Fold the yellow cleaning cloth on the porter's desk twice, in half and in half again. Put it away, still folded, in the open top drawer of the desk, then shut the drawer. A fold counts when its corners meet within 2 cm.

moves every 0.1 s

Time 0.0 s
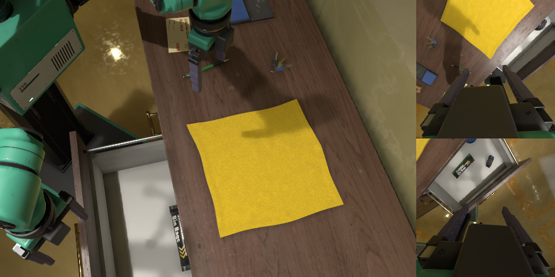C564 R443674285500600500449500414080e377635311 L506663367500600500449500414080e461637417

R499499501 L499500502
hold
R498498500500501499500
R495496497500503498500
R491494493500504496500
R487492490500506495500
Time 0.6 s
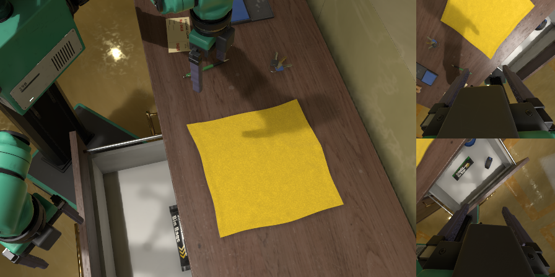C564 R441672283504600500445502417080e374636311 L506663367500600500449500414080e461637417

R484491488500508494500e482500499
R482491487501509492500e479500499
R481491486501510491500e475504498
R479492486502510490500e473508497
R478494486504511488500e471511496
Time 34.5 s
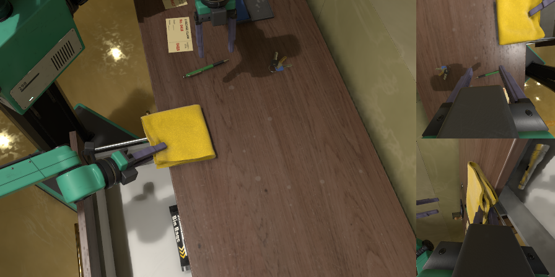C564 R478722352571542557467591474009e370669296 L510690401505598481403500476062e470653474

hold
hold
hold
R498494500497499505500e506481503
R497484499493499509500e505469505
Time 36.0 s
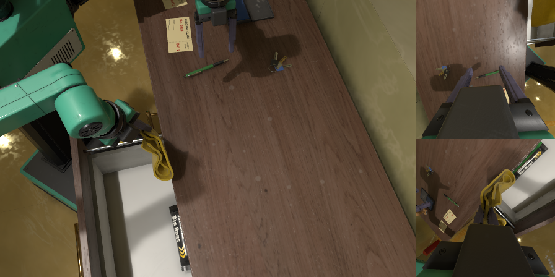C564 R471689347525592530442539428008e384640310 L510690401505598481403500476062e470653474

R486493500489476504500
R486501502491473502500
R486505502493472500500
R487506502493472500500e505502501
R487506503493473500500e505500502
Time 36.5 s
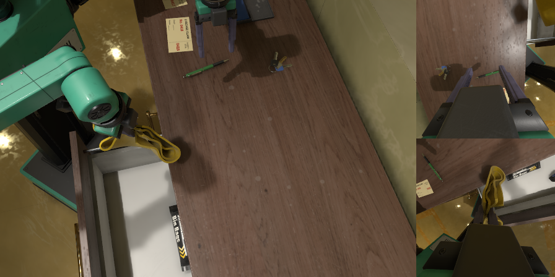C564 R464689347509597523482524405008e388640311 L510690401505598481403500476062e470653474

R486506503493473500500e504501501
R486509503493472499500e503503499
R486514503494472499500e503505498
R486527502494474500500e503508495 L499499500
R487540502494476500500e503512493
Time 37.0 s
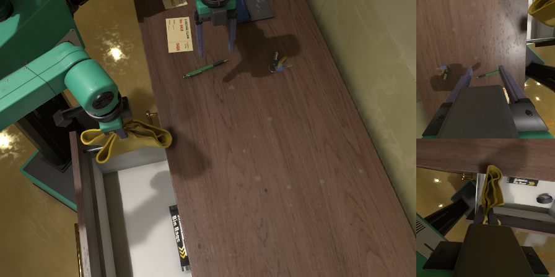C564 R457697349500599513530512405008e389642310 L510690401505598480403500476062e470653474

R488548502495479499500e503514492
R489552502496483499500e504515493
R490551502497485499500e506515494
R491547502497487499500e507515495
R492536502498490499500e506512497
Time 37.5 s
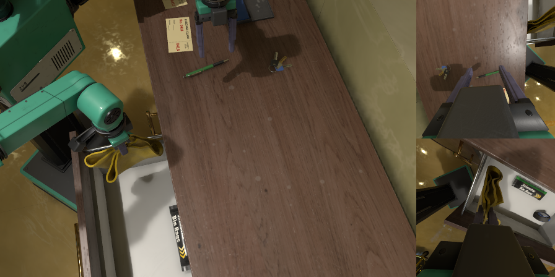C564 R452723350498600505558506419008e392649307 L510690401505598481403500476062e470653474

R494524501499493500500e504508498
R497512500499496500500
hold
hold
hold
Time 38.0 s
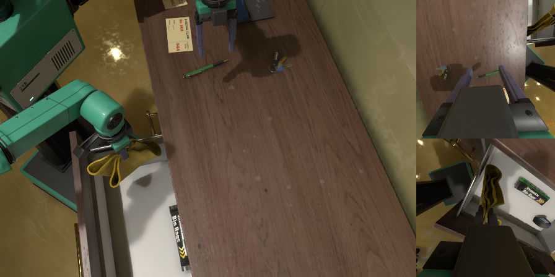C564 R451730350498600504563505422008e393651306 L510690401505598480403500476062e470653474

hold
hold
R499499499
hold
hold
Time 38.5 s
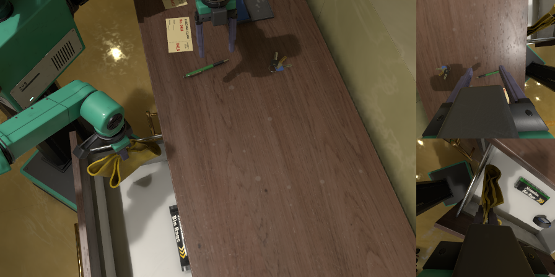C564 R451730350498600504563505422008e393651306 L510690401504598480403500476062e470653474

R498499500
hold
hold
hold
hold
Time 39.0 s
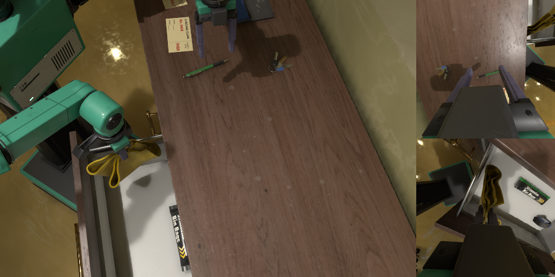C564 R451730350498600504563505422008e393651306 L510690401505598480403500476062e470653474

hold
R499509500501499499500
R499520499502499500500
R499528499502499500500
R500532498502500500500
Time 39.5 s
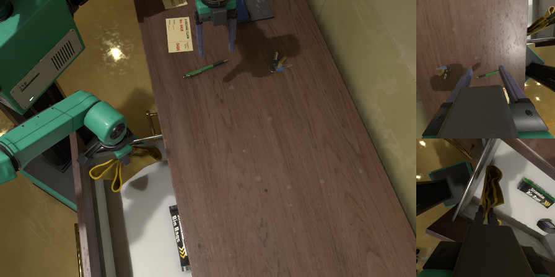C564 R451739350497600506563507423008e394655305 L510690401505598480403500476062e470653474

R500534497503500500500e506515498
R500534496503500500500e505514498
R501531491503499500500
R503527484504499500500
R505523478504500500500
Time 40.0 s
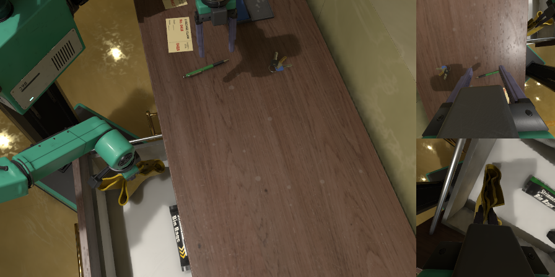C564 R452756344496599513563513423008e396664304 L510690401505598480403500476062e470653474

R506519475504500500500
R506517474504500501500
R506516474504500501500
R507516474503499501500
R507515474503499501500
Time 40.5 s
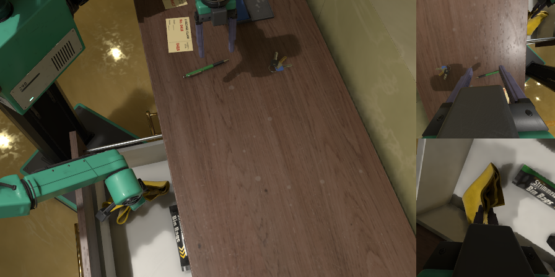C564 R456766330494598520563519425008e396671302 L510690401505598480403500476062e470653474

R506512478503500500500
R504509483502500500500
R502505491501500500500
hold
hold
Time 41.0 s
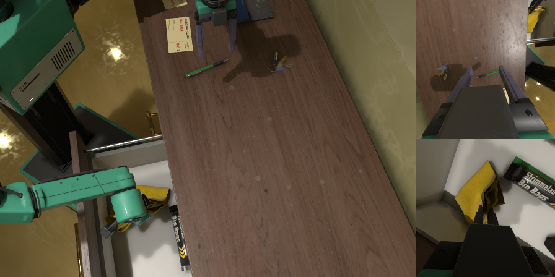C564 R458770324494597522563521425008e397675302 L510690401505598481403500476062e470653474

hold
R502504498503500501500
R505509495505500502500
R507513493506500502500
R508514492506500501500
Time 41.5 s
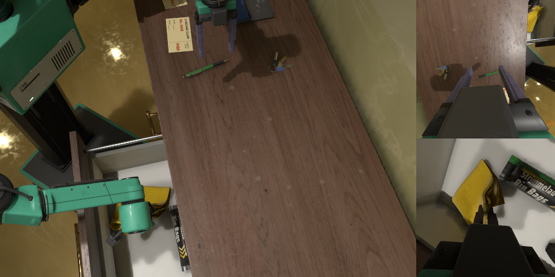C564 R461774322491595529562528426008e400679304 L510690401505598481403500476062e470653474

R508514493506500501500
R508514493505500501500
R507512494505500501500
R505510495504500501500
R502505497
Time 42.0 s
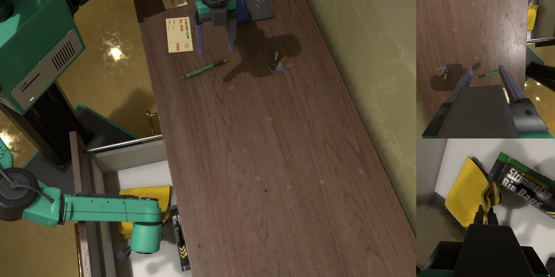C564 R465781318490592537561535429008e407688310 L510690401505598481403500476062e470653474

hold
hold
hold
hold
R499496499501500500536
R500492498e504495502
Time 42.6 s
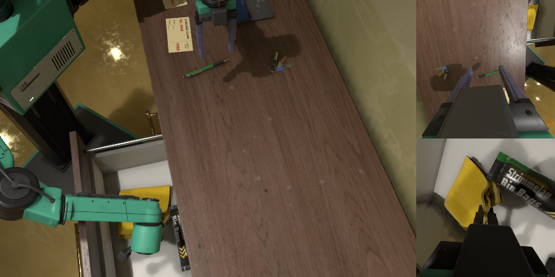C564 R465780318490592537561535429008e407689310 L510690401505598480403500476062e470653474

R500485495
R501478493500500500500
R501472491499501500500
R502467490498502500500
R501459491496504501500
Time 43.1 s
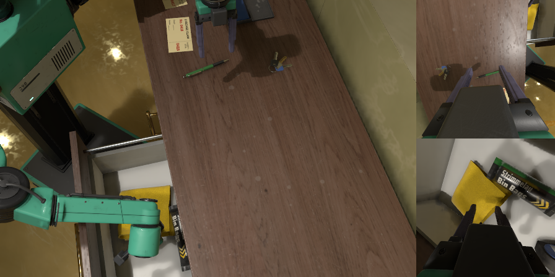C564 R466768314491593536560534428044e405682308 L510690401504598481403500476062e470653474

R499453494494506501500e488470491 Le501500498
R499448496491509500500e485466491
R498446497490510500500e487467494
R498447497490510501500e488471498
R498452498491509501500e492475501
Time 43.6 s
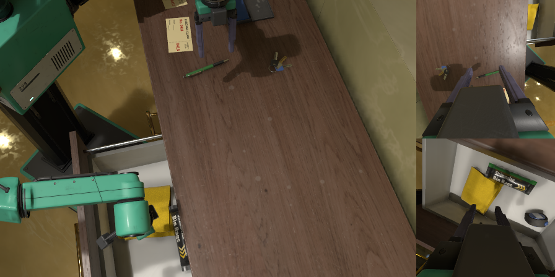C564 R466742311495598521547521415044e397665303 L510690401504598481403500476062e470653474

R499463498493507501500e496481503
R499475499496505501500
R499488500498502501500
R499496500
R499499500500500500500
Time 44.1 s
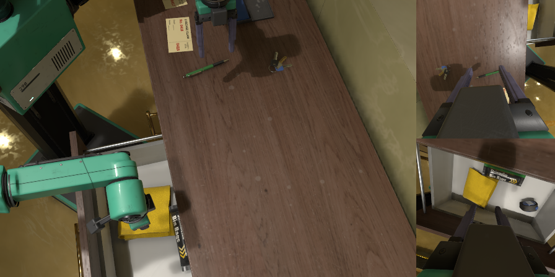C564 R466730310495599514540515410044e395659304 L510690401504598481403500476062e470654474

hold
R498499500500500500460
R493498500500501498460
R486496498500502496460
R478493496499504495489
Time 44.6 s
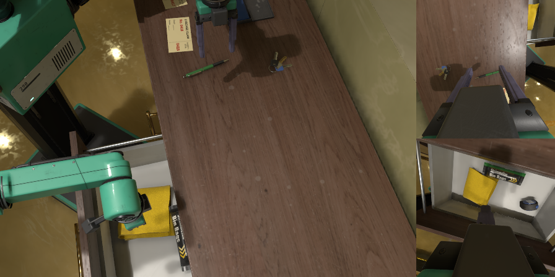C564 R464729310498599514539513409000e390658302 L511690401504598480403500476062e470654474

R472491496499505493500
R465490495499506491500
R460488494499507490500
R456488493499508490500
R453489492499509489500
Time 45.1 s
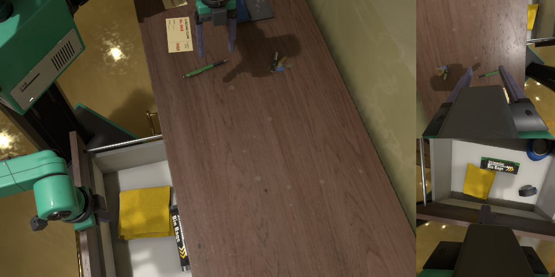C564 R445724307517598510530505405000e360663298 L510690401504598480403500476062e470654474

R454493489500509491500
R456497485502510493500
R460503482504510494500
R464510482504509495500e465538526
R472520485504507497500
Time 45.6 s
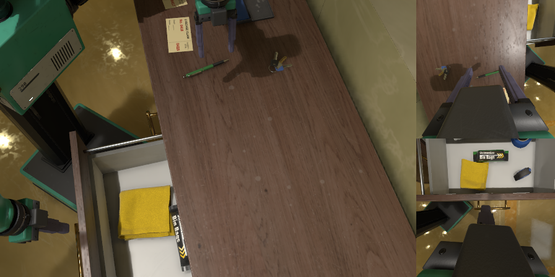C564 R423724299534594509513505401000e332685309 L510690401504598481403500476062e470653474

R482529490503505498500
R493534496502503498500
R501533500
R508526503500500499500
R514517504500500498500e506486491
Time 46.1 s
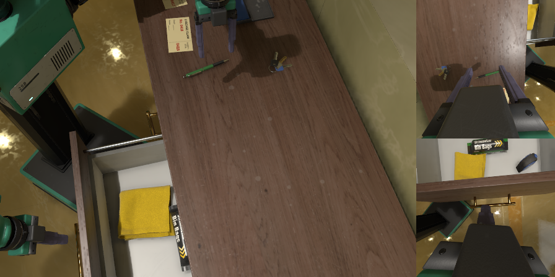C564 R421740297538592511509508401000e327689314 L510690401505598481403500476062e470653474

R517509505e511483487
R517503505e512486487
R518499505e514488487
R520499506500500498500e516488487
R526499507500500497500
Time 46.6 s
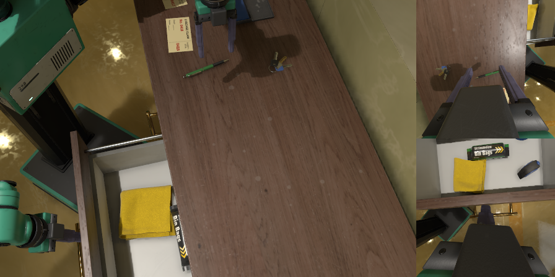C564 R430742300539591511509508401000e333682307 L510690401505598481403500476062e470653473

R533499509501500496500
R536499510501500496500
R535499510501501497500
R534499509501501497500
R533499509501500496500
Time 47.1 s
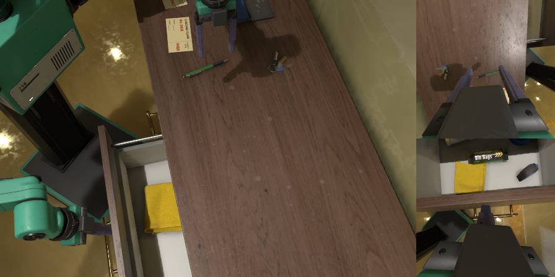C564 R448743304544589512509509401000e348675299 L510690401505598481403500476062e470654473

R533499509500500496500
R534499509500500496500e532489494
R535500509501500496500
R535500509501500497500
R534500509501500497500
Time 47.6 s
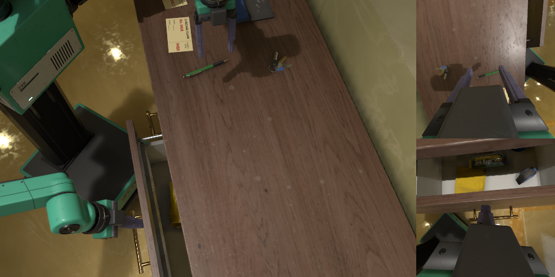C564 R467743309550586513509510401000e365671296 L510690401505598481403500476062e470653474

R533499509501500496500
R530499509
R526499508500500497500
R519499506
R513499504500500498500
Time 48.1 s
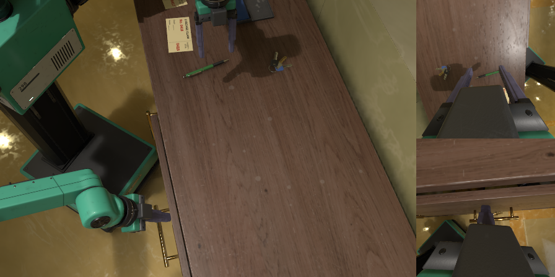C564 R482743313554583514510510401000e379670297 L510690401505598481403500476062e470653474

R506499502
hold
R499499500
hold
hold
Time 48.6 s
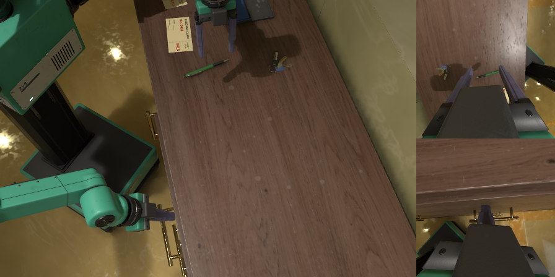C564 R484743313555583514510510401000e380670297 L510690401505598481403500476062e470653474

R501499501
R504499501
R506499502
R507499502
R507499502
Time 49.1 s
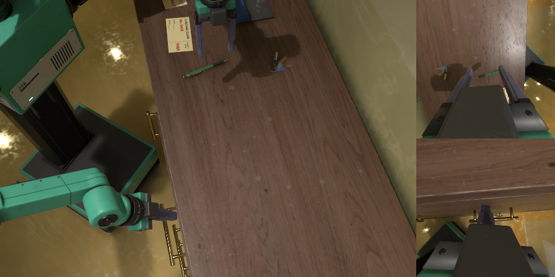C564 R486743314555583514510510401000e382670298 L510690401505598481403500476062e470653474

R506499502
R504499502
R504499501
R504499502e509496503
R505500502e509496503
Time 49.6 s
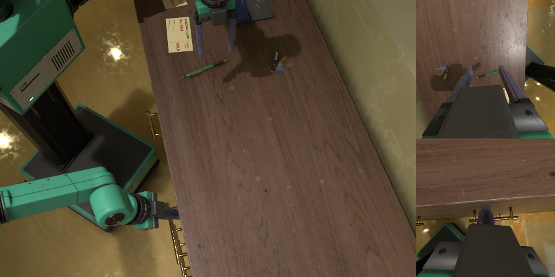C564 R489743314555583514510510401000e385670298 L510690401505598481403500476062e470654474

R505499502e507500502
R506499502
R509499502
R501500501500500500500
R501500500 L502501501
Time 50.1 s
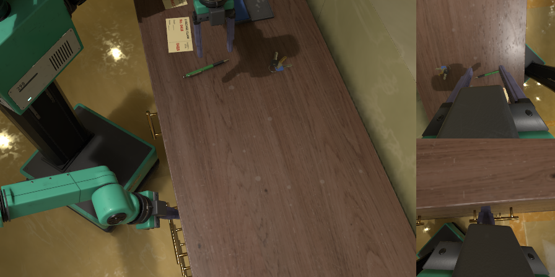C564 R489743314554583514510510401000e387669299 L510689401505598481403500476062e470653473

hold
hold
R502500501
L500500500
R501500501500500499540
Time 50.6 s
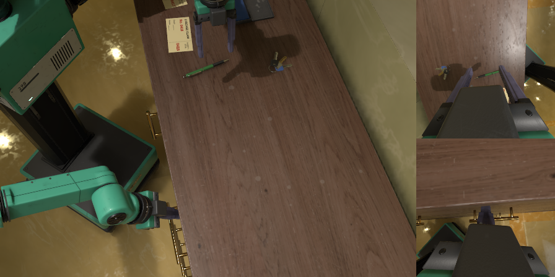C564 R489743314554583514510510401000e386669299 L510690401505598481403500476062e470653474

R496498499500500498540
R487496497500500498540
R476492494500501499526
R467489492
R463485490
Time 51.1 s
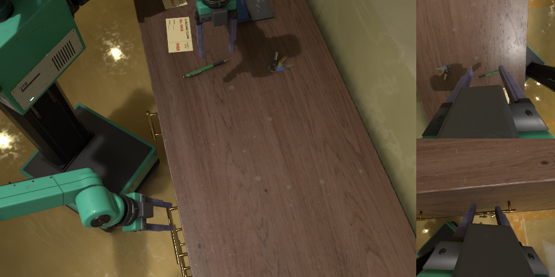C564 R481740312556582514509510401045e375670297 L510690401504598480403500476062e470654474

R462481490499499502500
R464477491499499504500
R467475493499500505500
R475479495499500505500
R482485496
